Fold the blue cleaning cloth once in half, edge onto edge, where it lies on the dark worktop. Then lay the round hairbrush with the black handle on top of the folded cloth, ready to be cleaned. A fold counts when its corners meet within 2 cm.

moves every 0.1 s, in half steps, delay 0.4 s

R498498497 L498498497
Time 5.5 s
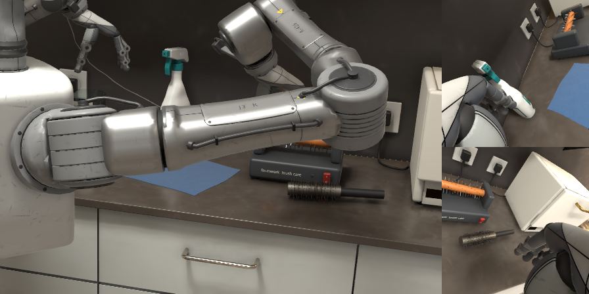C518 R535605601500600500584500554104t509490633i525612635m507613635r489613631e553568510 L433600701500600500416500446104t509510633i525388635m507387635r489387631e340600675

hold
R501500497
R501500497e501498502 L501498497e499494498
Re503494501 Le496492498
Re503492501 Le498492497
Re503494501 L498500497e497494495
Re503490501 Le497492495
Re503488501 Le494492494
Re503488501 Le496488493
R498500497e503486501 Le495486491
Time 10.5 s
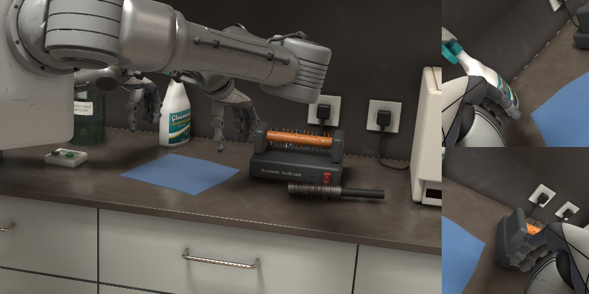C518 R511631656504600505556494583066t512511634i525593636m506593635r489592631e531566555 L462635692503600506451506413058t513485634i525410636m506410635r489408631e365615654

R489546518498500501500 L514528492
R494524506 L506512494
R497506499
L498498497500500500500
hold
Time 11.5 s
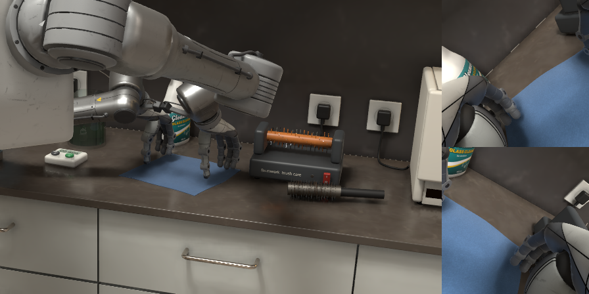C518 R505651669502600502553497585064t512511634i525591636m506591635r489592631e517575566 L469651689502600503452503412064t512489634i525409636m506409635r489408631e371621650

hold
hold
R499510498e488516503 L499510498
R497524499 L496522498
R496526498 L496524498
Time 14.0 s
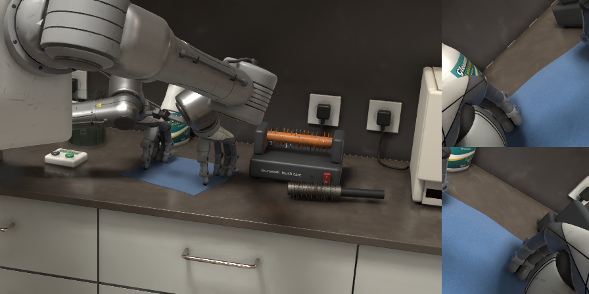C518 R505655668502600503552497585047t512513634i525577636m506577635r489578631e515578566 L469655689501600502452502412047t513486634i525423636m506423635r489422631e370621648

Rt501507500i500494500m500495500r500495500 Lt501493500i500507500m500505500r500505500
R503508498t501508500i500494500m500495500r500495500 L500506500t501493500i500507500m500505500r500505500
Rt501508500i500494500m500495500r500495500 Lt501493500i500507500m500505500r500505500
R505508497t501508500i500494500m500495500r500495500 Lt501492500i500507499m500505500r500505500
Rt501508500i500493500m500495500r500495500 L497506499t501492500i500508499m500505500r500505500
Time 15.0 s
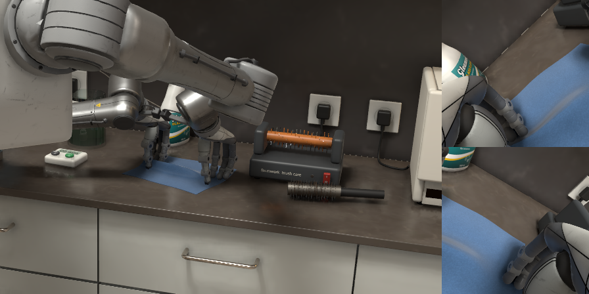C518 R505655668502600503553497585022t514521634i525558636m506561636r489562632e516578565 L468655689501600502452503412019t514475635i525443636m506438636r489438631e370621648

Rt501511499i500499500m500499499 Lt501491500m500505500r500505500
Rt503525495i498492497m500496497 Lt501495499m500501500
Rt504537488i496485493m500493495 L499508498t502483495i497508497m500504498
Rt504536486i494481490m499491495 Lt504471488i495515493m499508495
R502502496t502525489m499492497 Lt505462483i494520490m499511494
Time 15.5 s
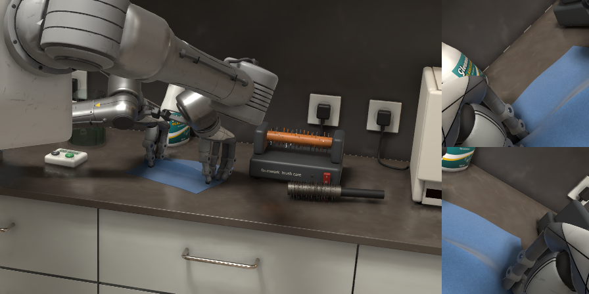C518 R505655668502600503553497585012t514524634i524551635m506553636r489553632e516578565 L468655689501600502452503412002t516465635i526448635m506446636r489446632e370621648

Rt502524490 Lt505463483
Rt502524490i495484492m500494498 Lt504464484
Rt502524489m500494497 Lt504465483
Rt502525489 Lt504465483
Rt502525489 Lt504465483
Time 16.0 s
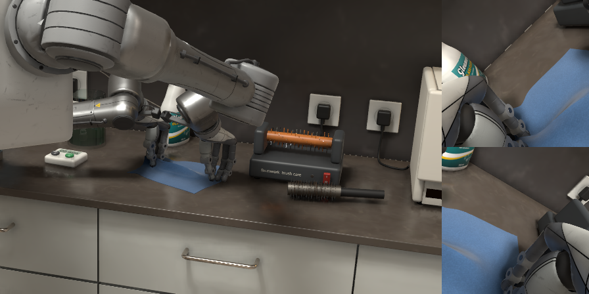C518 R506656668502600504553496585000t518543631i525549634m505547632r489552632e516578565 L468655689501600502452503412000t517461635i525448635m505448635r489449632e370621648

Rt502525489 Lt504465483
Rt502525488i495482491 L497506499t504465483
R499498498500500500500t502525488 L499498498t504465483
Rt502525488 Lt504465483
Rt502525488 Lt504465483
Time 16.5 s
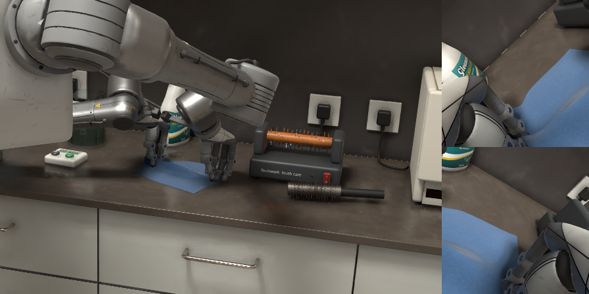C518 R506656668502600504553496585000t518543632i524551634m507547633r489552632e516578565 L468655689502600502452503412000t517461635i525448635m505448635r489449632e370621648

R500498496t502525488 Lt504465483
Rt502525488i494483491 Lt504465483
R500494496t502521491i496487494m499497498r500502500 Lt504465483
R498482497t498503498i499504500m501513502r499513502 L501500497t504465483
R497478499500498500500t495477503i501527503m502535505r499531502 Lt504465483
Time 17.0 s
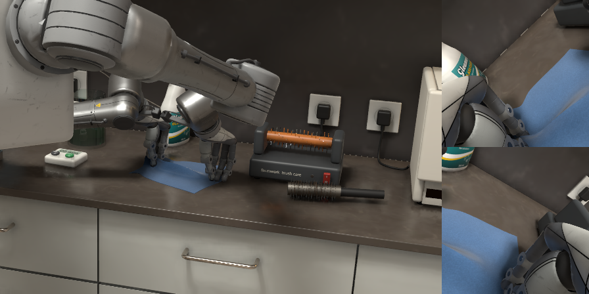C518 R506655669502600504553496585000t518544632i525550634m507547633r489552632e516578565 L468655690501600502452503412000t517460635i525448635m505448635r489449632e370621648

R498484501t494466503i503534501m502541502r500531500 Lt504465483
R497492502500496500500t495470502i500533500m499529500 Lt504465483
R497496502i499517498m498513498r501510498 Lt504465483
R497498502498496501500r500507499 Lt504465483
R497498502498496501500 Lt504465483
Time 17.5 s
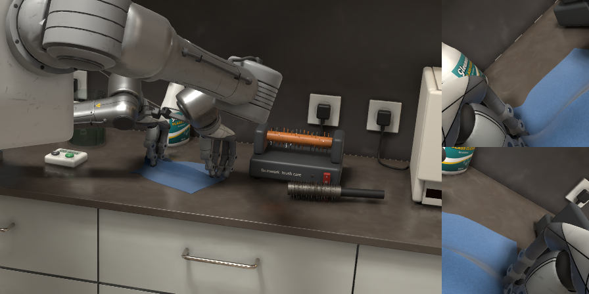C518 R505653669502600504552496585019t516533634i525566637m508570637r488573634e517576565 L468655690501600502452503412000t517460635i525448635m505448635r489449632e370621648

R495498503500496500500 Lt504465483
R497498502500496500500 Lt504465483
R497498502500496500500 Lt504465483
R497498502500496500500 Lt504465483
Lt504465483
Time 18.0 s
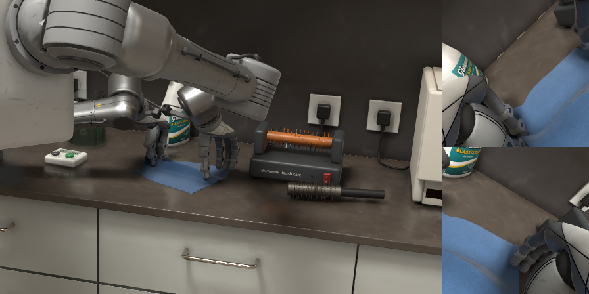C518 R505652670502600503549497587064t512511634i525591635m506591635r489591631e516576566 L468655690501600502452503412000t517460635i525448635m505448635r489449632e370621648

Lt504465483
Lt504465483
Lt504465483
Lt504465483
Lt504465483
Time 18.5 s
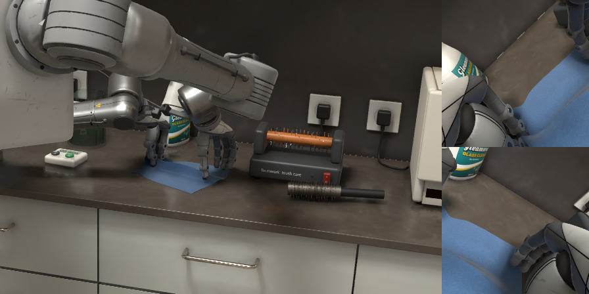C518 R504652671502600502546497589064t512511634i525591635m506591635r489591631e515576567 L468655690501600502452503412000t517460635i525448635m505448635r489449632e370621648

Lt504465483
Lt504465483
Lt504465483
Lt504465483
Lt504465483
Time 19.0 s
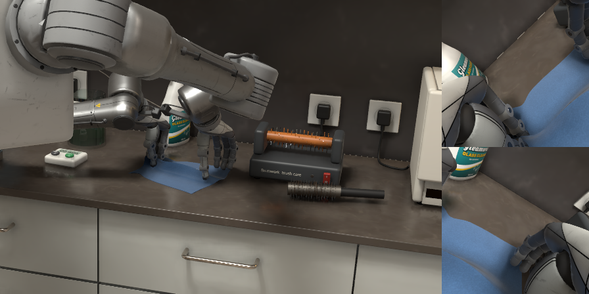C518 R504652671502600502546497589064t512511634i525591635m506591635r489591631e515576567 L468655690501600502452503412000t517460635i525448635m505448635r489449632e370621648

Lt504465483
Lt504465483
R497496495 Lt504465483
Lt504465483
R500496496 Lt504465483
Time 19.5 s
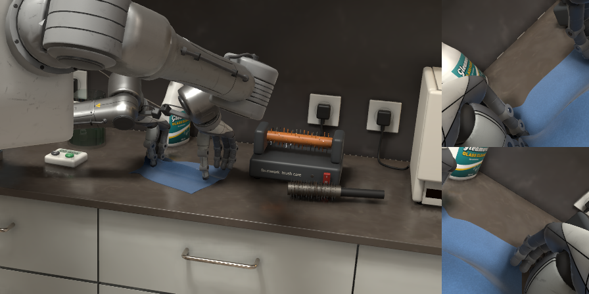C518 R504652671502600502546497589064t512511634i525591635m506591635r489591631e515576567 L468655690501600502452503412000t517460635i525448635m505448635r489449632e370621648

Lt504465483
Lt504465483
R498498497 Lt504465483
R495508496 Lt504465483
R494518494 Lt504465483
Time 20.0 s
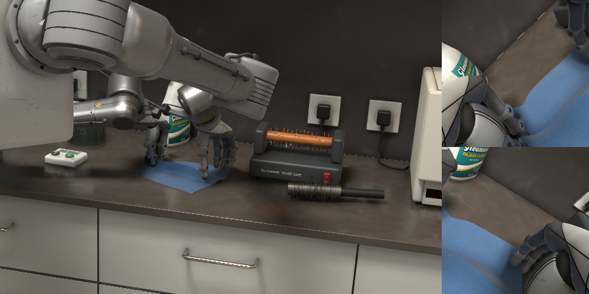C518 R504652671502600502546497589064t512511634i525591635m506591635r489591631e516576566 L468655690501600502452503412000t517460635i525448635m505448635r489449632e370621648

R495520496502500499500e489500509 Lt504465483
R498516497e492494509 Lt504465483
R498510497e492498507 Lt504465483
Lt504465483
R499510498 Lt504465483
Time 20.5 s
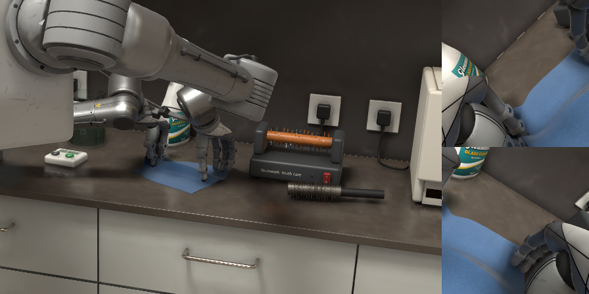C518 R503655671502600502546497589064t512511634i525591635m506591635r489591631e515576567 L468655690501600502452503412000t517460635i525448635m505448635r489449632e370621648

Lt504465483
Rt500503500i500499500m500499500r500499500 Lt504465483
Rt501506500i500495500m500495500r500495500 Lt504465483
Lt504465483
Ri500495500m500495500r500495500 Lt504465483
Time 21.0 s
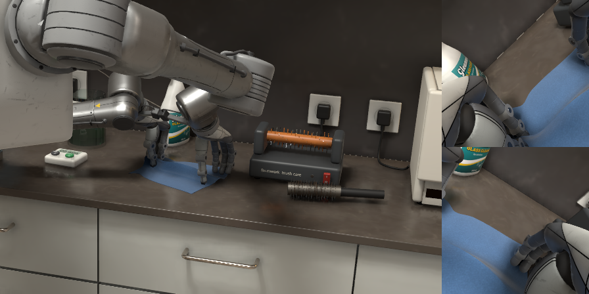C518 R503655671501600502546498589064t512511634i525591635m506591635r489591631e514575568 L468655689501600502452503412000t517460635i525448635m505448635r489449632e370621648

Ri500495500m500495500r500495500 Lt504465483
Ri500495500m500495500r500495500 Lt504465483
Rt500501500i500495500m500495500r500495500 Lt504465483
Ri500495500m500495500r500495500 Lt504465483
Ri500495500m500495500r500495500 Lt504465483
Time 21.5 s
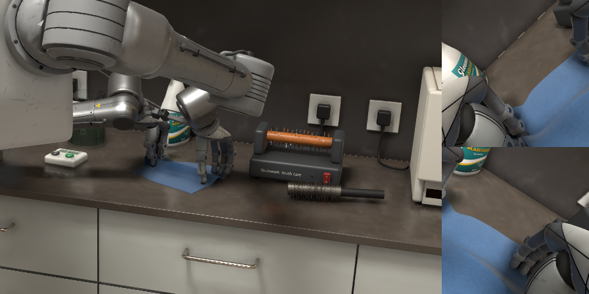C518 R503655670501600502546498589058t512511634i525585635m506585635r489586631e514575568 L468655689501600502452503412000t517460635i525448635m505448635r489449632e370621648

Ri500495500m500495500r500495500 Lt504465483
Ri500495500m500495500r500495500 Lt504465483
Ri500495500m500495500r500495500 Lt504465483
Ri500495500m500495500r500495500 Lt504465483
Ri500495500m500495500r500494500 Lt504465483
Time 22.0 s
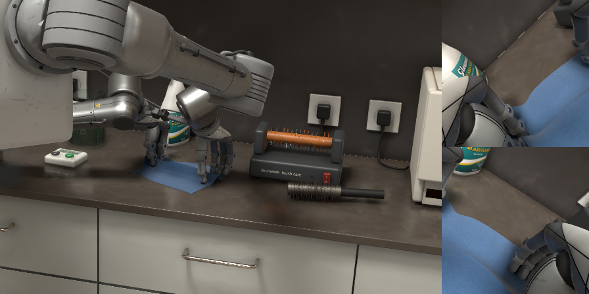C518 R503655671501600502546498589050t512511633i525577635m506577635r489577632e514575568 L468655689501600502452503412000t517460635i525448635m505448635r489449632e370621648

Ri500495500m500495500r500494500 Lt504465483
Ri500495500m500495500r500494500 Lt504465483
Ri500494500m500495500r500494500 Lt504465483
Ri500494500m500495500r500494500 Lt504465483
Ri500494500m500495500r500494500 Lt504465483
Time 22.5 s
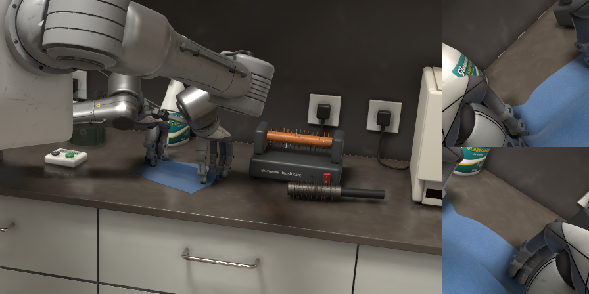C518 R503655671502600502546498589043t512511633i525570636m506569635r489569632e514575568 L468655689501600502452503412000t517460635i525448635m505448635r489449632e370621648

Ri500494500m500495500r500494500 Lt504465483
Ri500494500m500495500r500494500 Lt504465483
Ri500494500m500495500r500494500 Lt504465483
Ri500494499m500495500r500495500 Lt504465483
Ri500494499m500495500 Lt504465483
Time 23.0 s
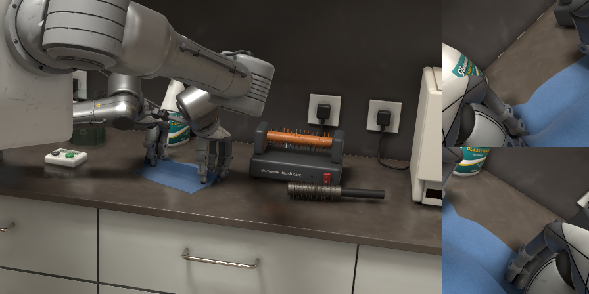C518 R503655671502600502546497589035t512510633i525561636m506561635r489559632e514575568 L468655689501600502452503412000t517460635i525448635m505448635r489449632e370621648

Rm500495500 Lt504465483
Rt502519499i498494498m500498499 Lt504465483
Rt503534495i496488495m500495497 Lt504465483
Rt505544489i495484491m499492495 Lt504465483
Rt503533490i497487493m499491496 Lt504465483
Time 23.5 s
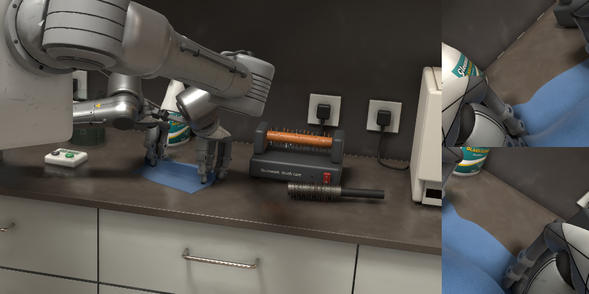C518 R503655671502600502546497589026t512511633i525552635m506553635r489552632e514575568 L468655689501600502452503412000t517460635i525448635m505448635r489449632e370621648

Rt503529490 Lt504465483
Rt503529490 Lt504465483
Rt503530489 Lt504465483
Rt503530489 Lt504465483
Rt503530489i496487493 Lt504465483
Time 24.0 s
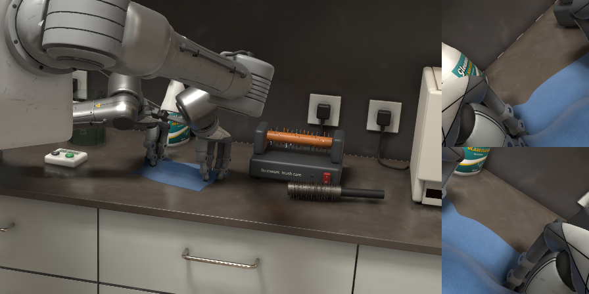C518 R503656671502600502546497589000t515530632i523546633m504548633r489551632e514575568 L468655689502600502452503412000t517460635i525448635m505448635r489449632e370621648

Rt503530489 Lt504465483
Rt503530489 Lt504465483
Rt503530489 Lt504465483
Rt503530489 Lt504465483
R502506496t503530489 Lt504465483
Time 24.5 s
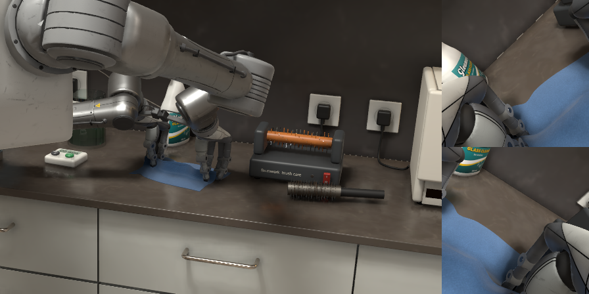C518 R503655671502600503546497589000t516531633i523546633m504548634r489551632e514575568 L468655689502600502452503412000t517460635i525448635m505448635r489449632e370621648

Rt503530489 Lt504465483
Rt503530489 Lt504465483
Rt503530489 Lt504465483
Rt503530489 Lt504465483
Rt503530489 Lt504465483
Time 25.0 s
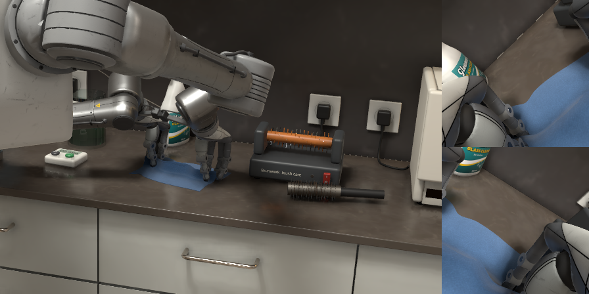C518 R503655671502600503546497589000t516532633i523547633m504548634r489551632e514575567 L468655689502600502452503412000t517460635i525448635m505448635r489449632e370621648

Rt503530489 Lt504465483
Rt503530489 Lt504465483
Rt503530489 Lt504465483
Rt503530489 Lt504465483
Rt503530489 Lt504465483
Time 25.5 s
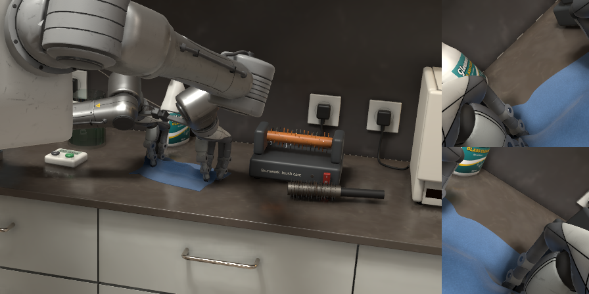C518 R503655671502600503546497589000t516532633i523547633m504549634r489551632e514575567 L468655689502600502452503412000t517460635i525448635m505448635r489449632e370621648

Rt503530489 Lt504465483
Rt503530489 Lt504465483
Rt503530489 Lt504465483
R503508498t503530489 Lt504465483
Rt503530489 Lt504465483
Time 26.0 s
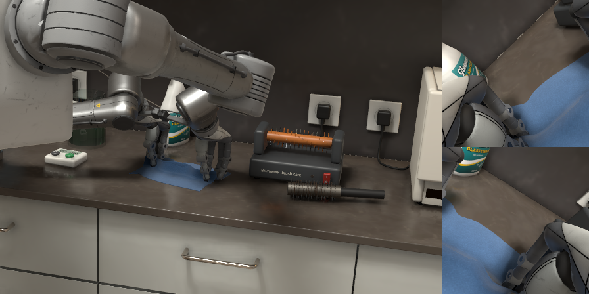C518 R503655671502600503546497589000t516532633i523547633m504549634r489551632e514575567 L468655689502600502452503412000t517460635i525448635m505448635r489449632e370621648

Rt503530489 Lt504465483
Rt503530489 Lt504465483
Rt503530489 Lt504465483
R502506496502502499500t503530489 L499498498t504465483
R506492494503506498500t503530489 L501484502503500498500t504465483
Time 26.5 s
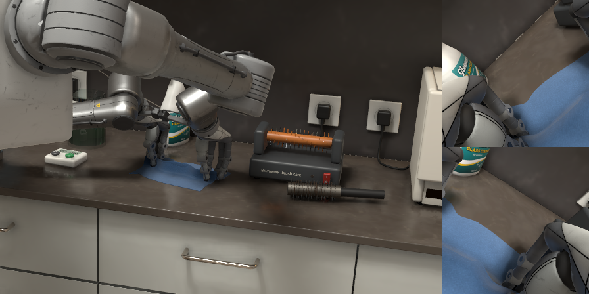C518 R503655671501600503546497589000t516532633i524547633m504549634r489551632e514575568 L468655689502600502452503412000t517460635i525448635m505448635r489449632e370621648

R509476492505508497500t503530489 L503468505507500496500t504465483
R512458497509508495500t503530488 L508454514512500493500t504466483
R515446505512508493500t503530488 L512448521516500491500t504466483
R517444518516506491500t503530488 L517444525518500492500t504466484
R519444528518502487500t503530488 L517446529520500491500t504466484
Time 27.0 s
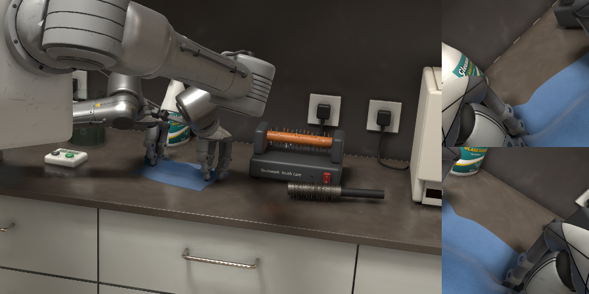C518 R504654670502600504549496587000t516533633i524548633m503549634r489551632e516574567 L469653690502600504452505412000t517460634i525448635m505449635r489449632e370621649

R516444528518500487500t503530488 L514446524519500489500t504466484e506490515
R511442519519500489500t503530488 L508446514517500490500t504465484e501490513
R505450504517500490500t503530488 L500458500517500490500t504465484
R498464492517500490500t503530488 L495476487516500491500t504465484
R491494480514500492500t503530488 L489504477513500495500t504466483
